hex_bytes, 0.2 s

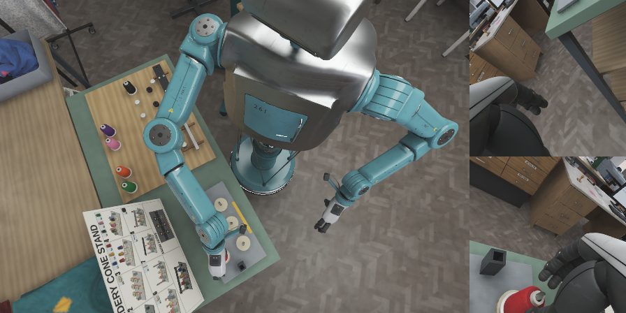R -69 828 -105, 0 100 0, -5 0 -100, 38, tips 15 19 125, 22 71 126, 4 72 126. L 330 942 52, 0 100 0, 41 0 91, 96, tips 15 12 123, 21 -106 124, 4 -106 125. Base. Camera 928, -3 95 31, 100 3 0

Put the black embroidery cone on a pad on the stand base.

74F7216D18008008006727FF7AA80080086180180085F801800800800800800800000800800800800800800800800800800800800
